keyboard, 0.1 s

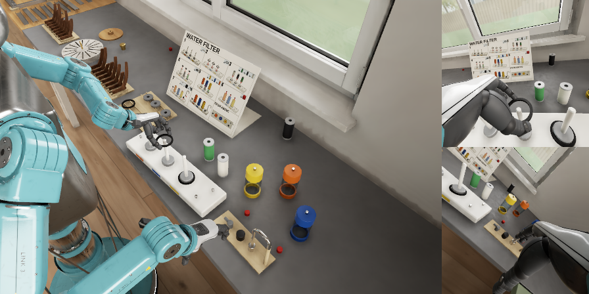R -45 793 387, 0 100 0, 77 0 64, 96, tips 15 -12 123, 21 106 124, 4 106 125. L -194 792 780, 47 87 -17, -35 0 -94, 37, tips 15 -10 125, 15 -80 125, 6 -45 64. Base. Camera 948, 0 73 68, 100 0 0

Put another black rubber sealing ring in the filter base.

L> f10 x15
